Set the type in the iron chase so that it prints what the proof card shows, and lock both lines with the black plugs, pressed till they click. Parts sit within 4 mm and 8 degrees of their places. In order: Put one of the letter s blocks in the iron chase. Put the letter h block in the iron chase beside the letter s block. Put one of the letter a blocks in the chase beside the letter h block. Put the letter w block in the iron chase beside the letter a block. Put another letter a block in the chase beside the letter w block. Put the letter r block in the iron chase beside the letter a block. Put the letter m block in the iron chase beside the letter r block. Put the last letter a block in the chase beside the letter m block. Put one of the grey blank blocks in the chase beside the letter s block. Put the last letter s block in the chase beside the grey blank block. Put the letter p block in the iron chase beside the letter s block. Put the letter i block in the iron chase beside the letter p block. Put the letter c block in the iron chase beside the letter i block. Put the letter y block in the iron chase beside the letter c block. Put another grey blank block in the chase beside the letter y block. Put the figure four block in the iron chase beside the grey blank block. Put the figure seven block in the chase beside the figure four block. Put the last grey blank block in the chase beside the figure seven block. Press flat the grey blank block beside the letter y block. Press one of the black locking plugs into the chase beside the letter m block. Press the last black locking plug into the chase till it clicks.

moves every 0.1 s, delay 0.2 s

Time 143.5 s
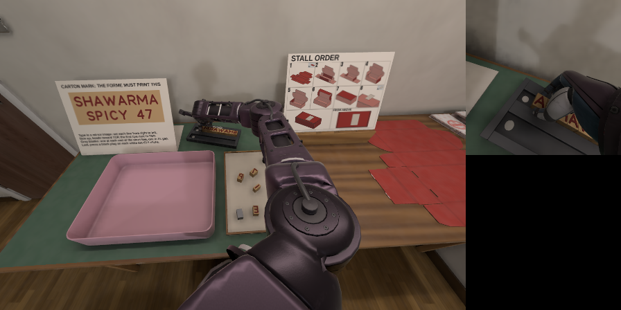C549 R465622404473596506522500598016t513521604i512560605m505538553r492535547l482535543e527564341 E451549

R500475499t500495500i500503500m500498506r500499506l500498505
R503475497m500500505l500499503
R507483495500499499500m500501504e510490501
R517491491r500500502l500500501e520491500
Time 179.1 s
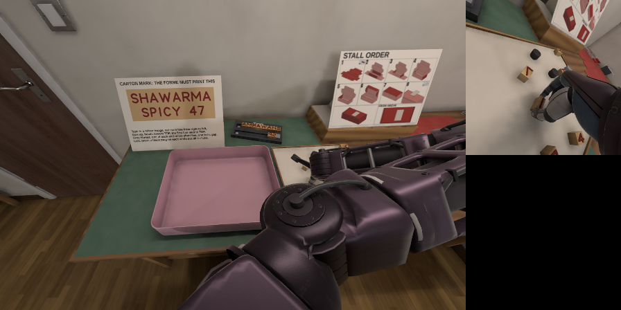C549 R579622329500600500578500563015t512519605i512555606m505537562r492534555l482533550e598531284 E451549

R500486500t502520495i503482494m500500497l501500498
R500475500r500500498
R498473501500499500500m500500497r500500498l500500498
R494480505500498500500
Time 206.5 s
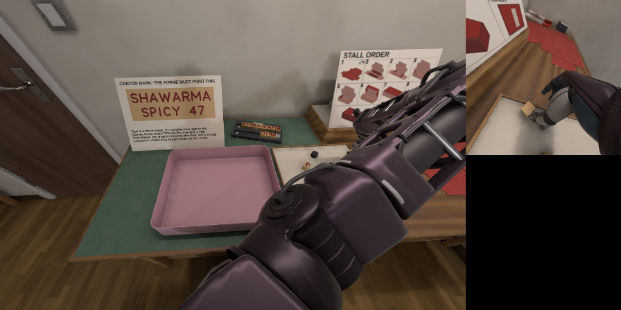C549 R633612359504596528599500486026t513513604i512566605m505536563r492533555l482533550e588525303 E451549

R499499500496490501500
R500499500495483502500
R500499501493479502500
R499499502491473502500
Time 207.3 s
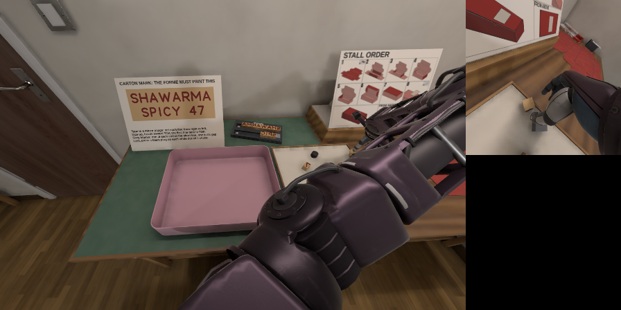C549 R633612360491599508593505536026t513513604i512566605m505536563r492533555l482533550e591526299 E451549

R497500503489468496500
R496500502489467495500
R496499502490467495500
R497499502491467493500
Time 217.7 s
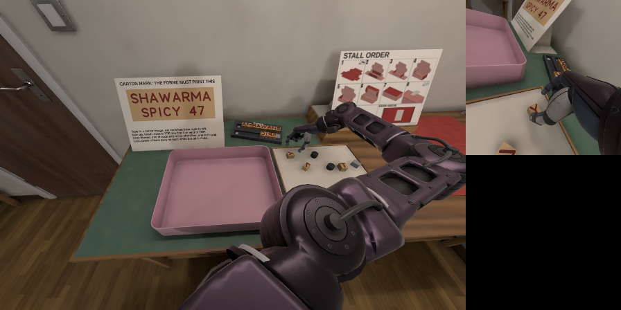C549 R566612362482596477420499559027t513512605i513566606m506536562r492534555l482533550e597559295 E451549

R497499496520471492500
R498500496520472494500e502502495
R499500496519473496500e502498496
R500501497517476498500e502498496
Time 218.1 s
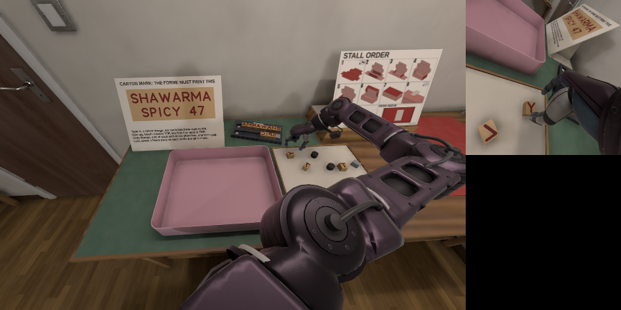C549 R565612362498600496404499528027t513512605i513566606m506536562r492534555l482533550e597560294 E451549

R499502498514481500500
R499503499511485501500
R499502499508490501500
R499501499504494500500
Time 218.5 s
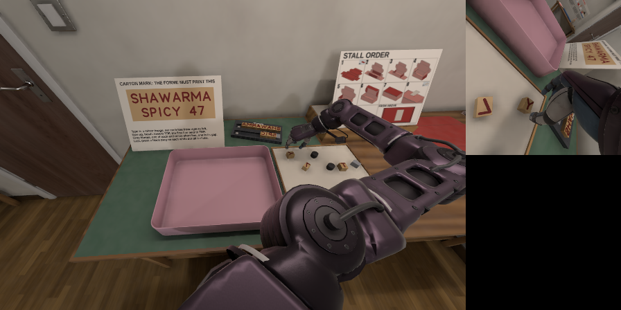C549 R566612362499598520400500495027t513512605i513566606m506536562r492534555l482533550e598560292 E451549

hold
hold
R499500500500500500500
hold
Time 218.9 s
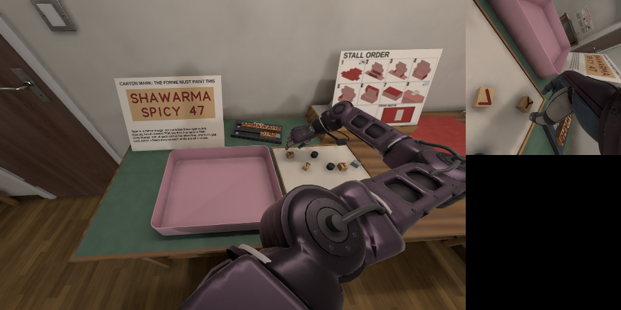C549 R565613362496596527401500485027t513512605i513566606m506536562r492534555l482533550e598561291 E451549

hold
R498513499
R497525499501499500500
R498526499
R498518500
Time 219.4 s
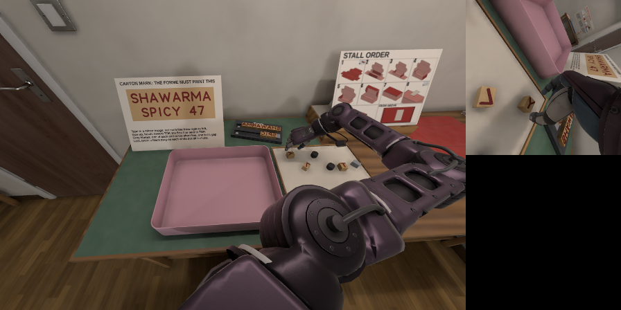C549 R565616362496596527401500485027t513512605i513566606m506536562r492534555l482533550e598562292 E451549

R499509499
hold
hold
hold
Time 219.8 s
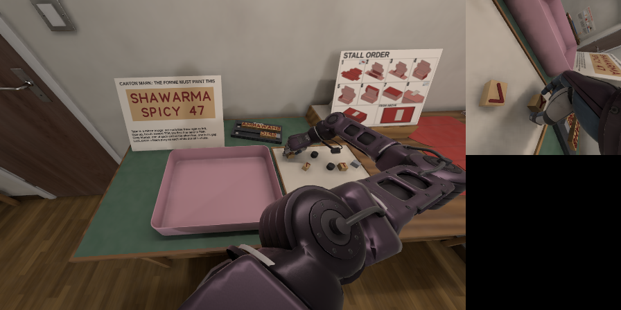C549 R565622361495596528401500484027t513512605i513566606m506536562r492534555l482533550e597565292 E451549

Rt500505500i500495500
hold
Rt500505500i500494500
Rt500504500i500494500
Rt500504500i500494500
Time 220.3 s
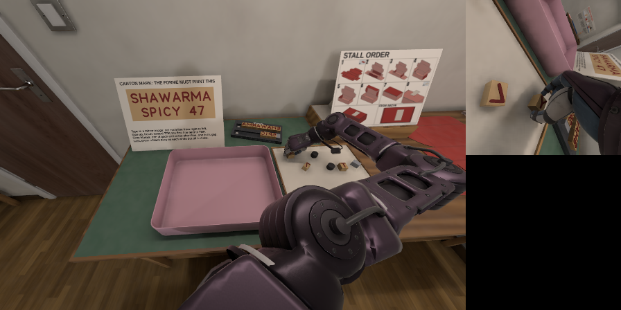C549 R565622361495596528401500484021t513516605i513562606m506536562r492534555l482533550e597565292 E451549

Rt500504500i500494500
Rt499504500i500493500
Rt500504499i501494498
Rt501511497i502488496m500500498r500500498l501500499
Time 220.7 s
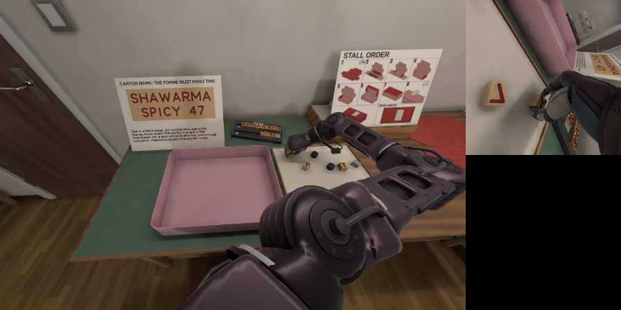C549 R565622361495596528401500484015t513519605i513557606m506536562r492534555l482533550e597565292 E451549

Rt502518495i503483494m500500497l501500498
R498497500t502519495i502483494r500500497
R499485500t502519495i502483494m500500497l501500498
R499473500m500500497r500500498l501500498
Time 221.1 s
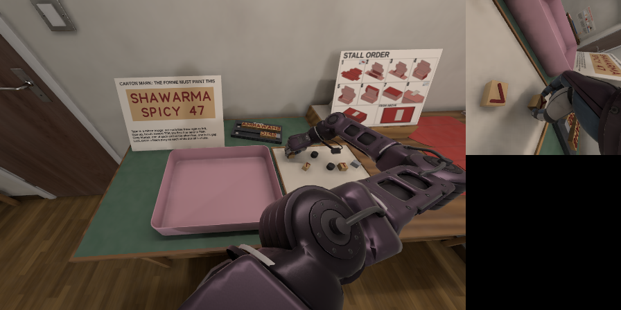C549 R565622361495596528401500484014t513519604i513555605m506536560r492534554l482533548e597565292 E451549

R499472500500501500500r500500498
R497481501499503500500m500500497r500500498l500500498
R494489505499508501500
R490494509500513501500m500500498r500500498l500500498
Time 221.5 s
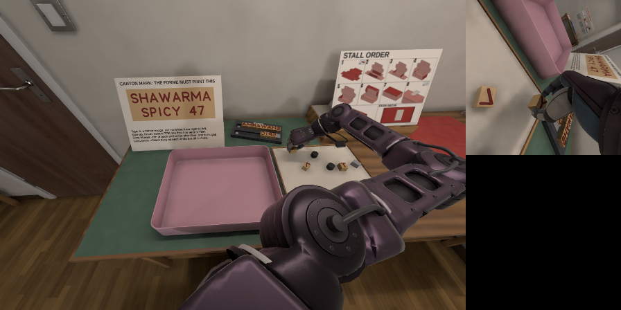C549 R565614362496596528401500485013t513520604i513555605m506537557r492534551l483533546e598562291 E451549

R485495512500519502500
R482494514500525503500m500501498r500501498l500501499
R480491516501529503500
R480489518502531503500
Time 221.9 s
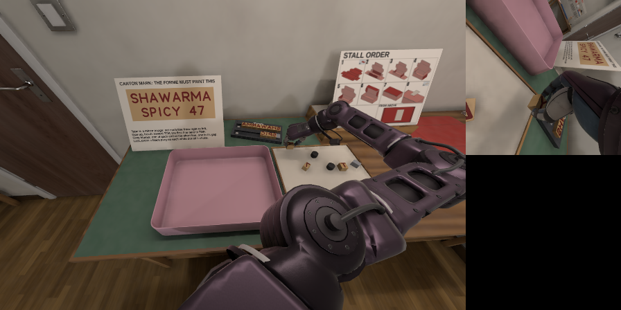C549 R561611365499596527400498505013t513520604i513555605m506537554r492534549l482533544e598560291 E451549

R480490519502532503500
R480492519502532504500r500501499l500501499
R478497518502531504500e494483516
R477502517503530503500e493501518
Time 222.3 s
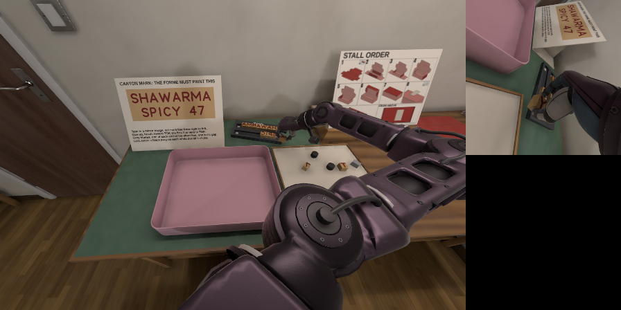C549 R554608373507596527412494546014t513520604i513555605m506538553r492535548l482534544e599554292 E451549

R477507518503531502500
R478509520504532502500
R478509521504533502500
R479507521505533501500
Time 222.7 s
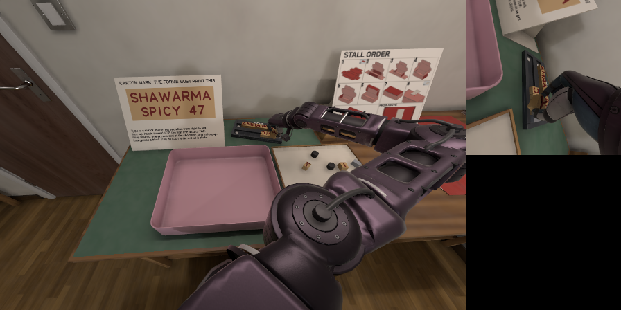C549 R545609380515596525443488581014t513520604i513555605m506538553r492535548l482535543e594553301 E451549

R479504520505533501500
R480502520505532500500
R481501518504530500500
R484501516503528499500
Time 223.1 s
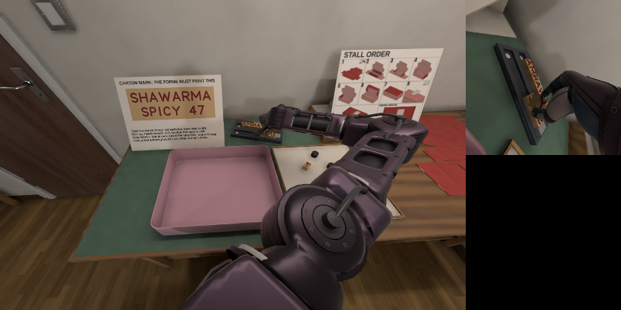C549 R539611387522595522478483596014t513520604i513555605m506538553r492535548l482535543e587556312 E451549

R487503513503523499500
R489505510502518499500
R492506506502512499500
R495506503501507499500
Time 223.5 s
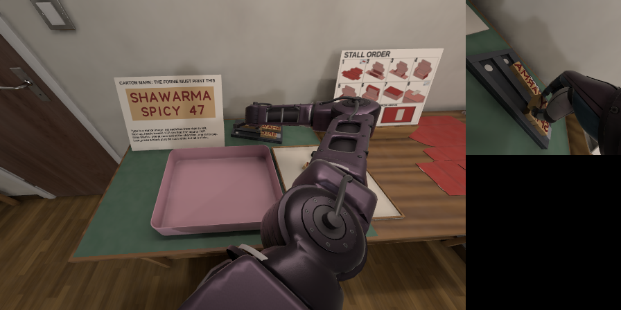C549 R533612393529594517512479597014t513520604i513555605m506538553r492535548l482535543e573554326 E451549

hold
R499501500500501500500
hold
hold
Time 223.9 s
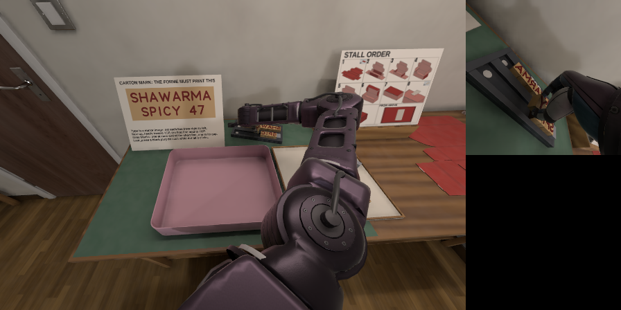C549 R531614395531594515520478595014t513520604i513555605m506538553r492535548l482535543e567553331 E451549

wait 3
R500499499
hold
R500499499
R500499499
hold
hold
R499507499e496498503
R499513500e493499505
R500514500e493500504
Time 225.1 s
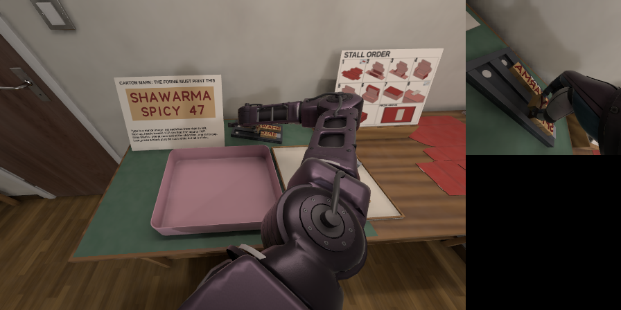C549 R532614395531594515520478595014t513520604i513555605m506538553r492535548l482535543e567553331 E451549

R500510499e495502504
R499505497t501519494r499501499
R499502496499500500500
R500501498493500501500
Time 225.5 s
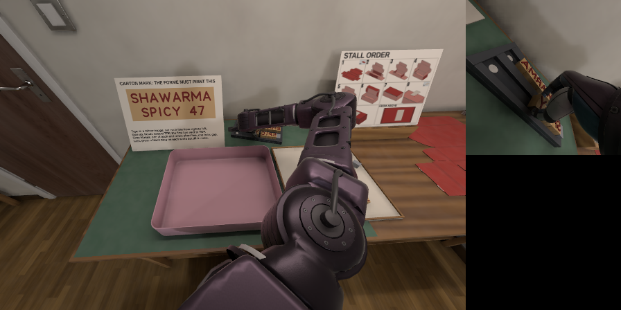C549 R531620395531594515520478595014t513520604i513555605m506538553r492536547l482535543e564553332 E451549

R501502502486501503500
R500502504484500504500t500517496i503481494
R501502504486500503500
R503500502492500502500
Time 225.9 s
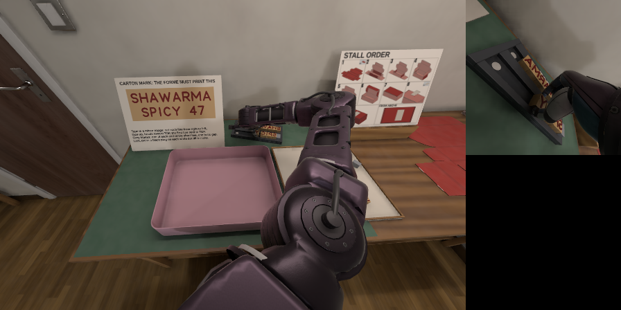C549 R532621395529596504522490597013t513521604i512556605m506538553r491536547l482535543e564553332 E451549

R505500500
R505500499t502518495
R504500498
hold
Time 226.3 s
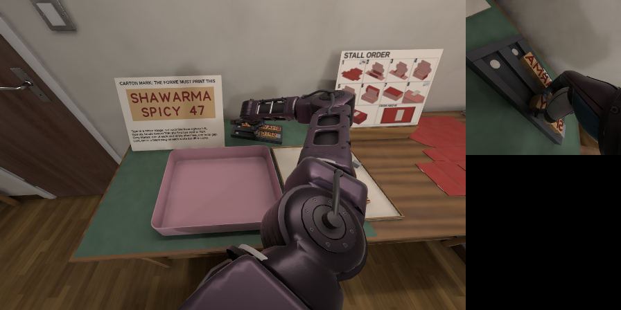C549 R533622395527596494522500598014t512520605i513555605m506538553r491536547l482535543e563552333 E451549

hold
hold
R500499499t501510498i501491498
R501498500t501500500i500499500
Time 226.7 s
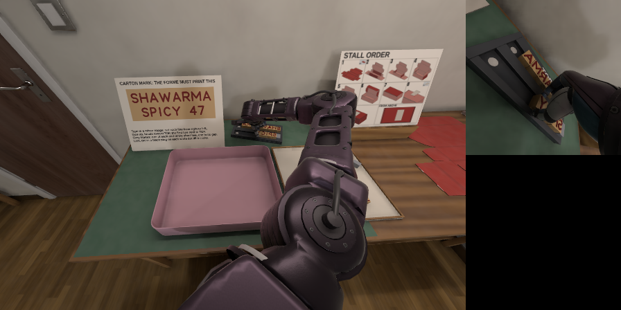C549 R534622395527596494521500598014t512520605i513555605m506538553r491536547l482535543e564553332 E451549

Rt500498500i500502500
Rt499496500i500504500
R499498499t499491500i500511500m500499502r500500501l500500501
R499496499t500492500m500500505r501497503l501498502
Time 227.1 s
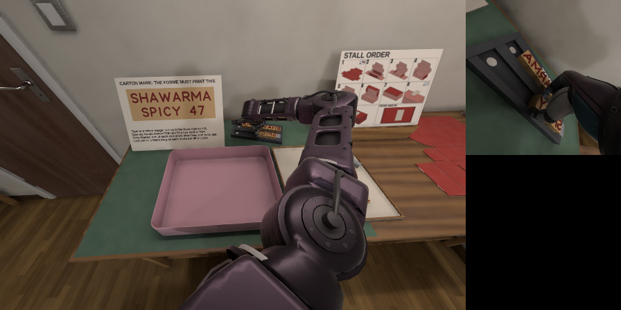C549 R534621395527596494522500598017t512517605i512556606m506538553r491536547l482535543e564553332 E451549

R499486499t500496500m500500505r500499504l500499504
R500476499t501501500m499500505r500499503l500499503
R502475498500499500500m499500505r500500505
R506482496500498500500l500500501
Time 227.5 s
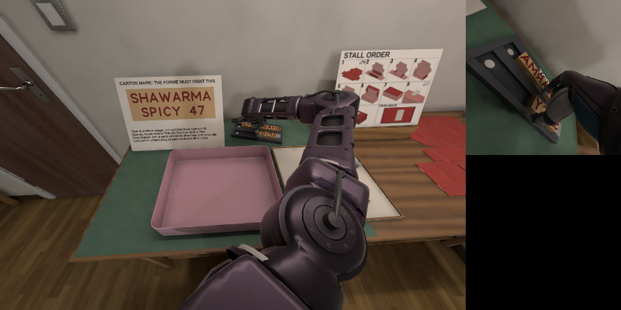C549 R534618395527596494522500598029t512510605i512567606m506537558r492534550l482533546e565552332 E451549

R515490491500496501500r500500504l500500501
R525495486500493502500i500499500m500500501l500500501
R538497480500490503500r500500501l500500501
R549499475500487504500l501500501e548520451
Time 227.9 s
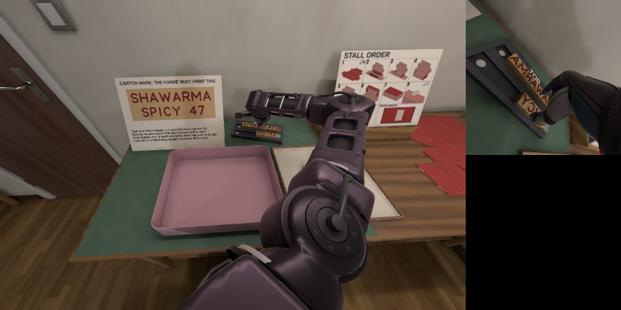C549 R539612392526597496516500599027t513512605i512567606m505537562r492534555l481533547e574553326 E451549

R556500471500485505500l501500501
R558501468500483505500l500500501
R560500468500483505500l500500501
R561498469500483505500l500500501e527505439
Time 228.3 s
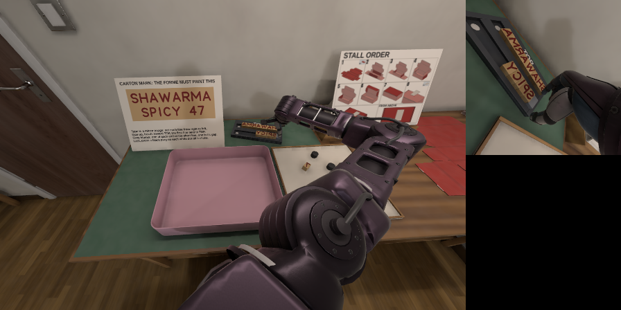C549 R557612384521598500499501600027t513512605i512566606m505537562r492534555l482533548e588559311 E451549

R562498470499483505500e519502447
R562499470499483505500e513500455
R563499471499483505500e508502464
R563499471498483504500e503510475
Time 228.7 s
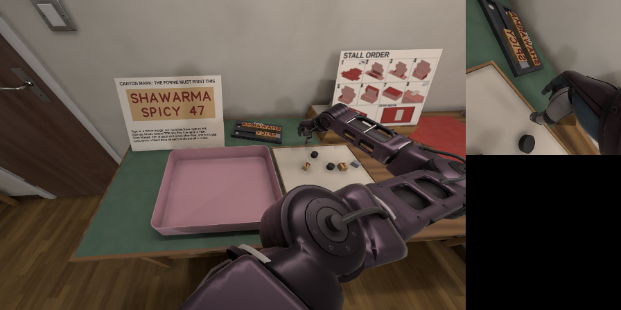C549 R581611372513599503476500597027t513512605i512566606m505537562r492534555l482533549e599562287 E451549

R560500471498483504500
R559501471497483504500
R555502472498483504500
R548502476498485504500e497495521
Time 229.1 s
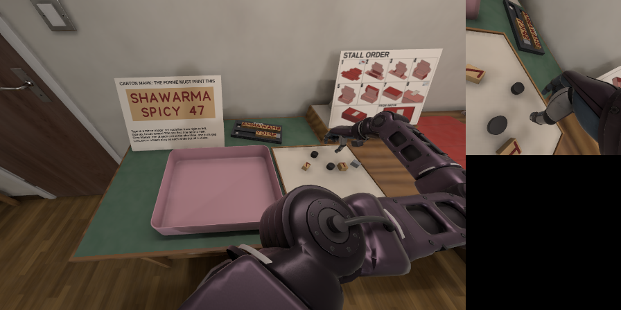C549 R606611360506600503455500589027t513512605i512566606m505537562r492534555l482533550e601565275 E451549

R538503481498488503500e497485526
R529502486497490501500e495483532
R519501491498493500500e494490529
R511500495e495494522
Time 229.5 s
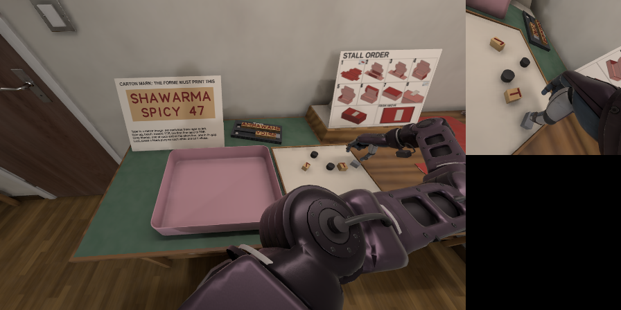C549 R625613351500600501439499580027t513512605i512566606m505537562r492534555l482533550e600564281 E451549

R504500498e497499513
hold
R498499500
hold
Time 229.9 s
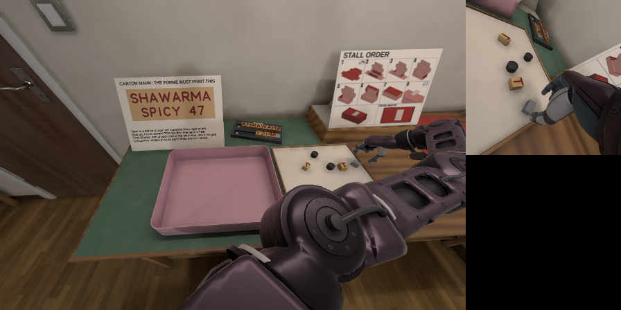C549 R630613350499600500436499577027t513512605i512566606m505537562r492534555l482533550e599561288 E451549

hold
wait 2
R496499500
hold
hold
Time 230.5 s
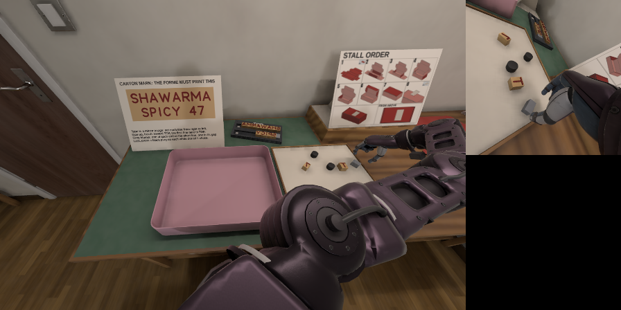C549 R630613350500600500436500577027t513512605i512566606m505537562r492534555l482533550e599561289 E451549

hold
R498513499
R498525500e494511512
R498526500
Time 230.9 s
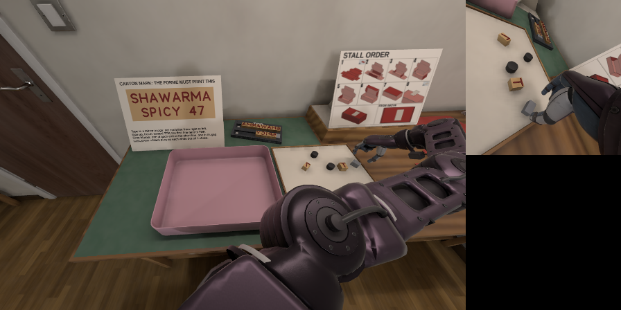C549 R629613350500600500436500577027t513512605i512566606m505537562r492534555l482533550e599561288 E451549

R499517500
R498508499
R498502499500499499500
R498499499
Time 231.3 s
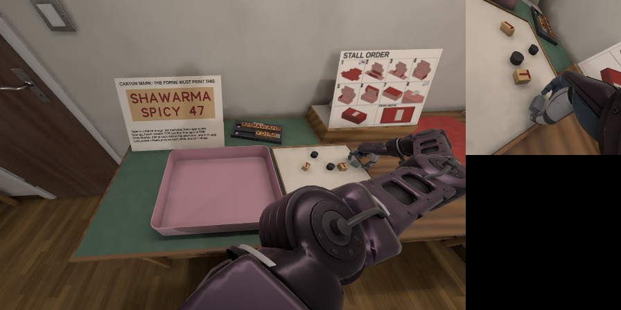C549 R629622350499600500436500577027t513512605i512566606m505537562r492534555l482533550e597565291 E451549

hold
hold
Rt500505500i500494500
hold
Rt500505500i500494500
